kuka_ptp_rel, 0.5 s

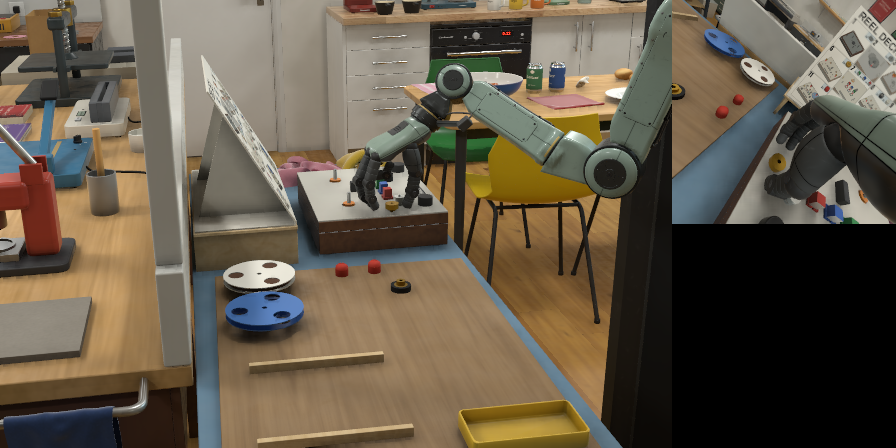R joints 90 12 108 26 -86 -35, 185 -531 100, 6 -7 -100, 65 -75 9, 51, tips 20 16 149, 30 86 150, 8 87 150, -13 48 79. Torso joints 720. Base. Camera 1725 138 656, -84 -43 -34, -45 89 -2

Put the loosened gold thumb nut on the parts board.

PTP_REL {A1 -0.77, A2 1.42, A3 -0.49, A4 -2.73, A5 -4.11, A6 1.15}
GRIP(41.1)
SET_thumb({thumb_x -0.1, thumb_y 7.7, thumb_z -0.3})
SET_index({index_x 0.0, index_y -2.3, index_z -0.1})
SET_middle({middle_x -0.1, middle_y -2.3, middle_z 0.0})
